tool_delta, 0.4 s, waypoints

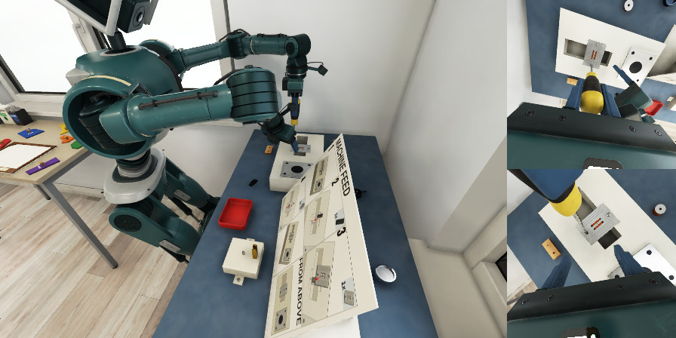R 90 475 740, 33 86 38, 75 0 -66, 80. L 125 357 784, 0 100 1, -20 1 -98, 29. Base. Camera 577, -4 62 79, 100 7 0

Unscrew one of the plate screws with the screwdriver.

R500500501 L501500503499500386471 B500500500
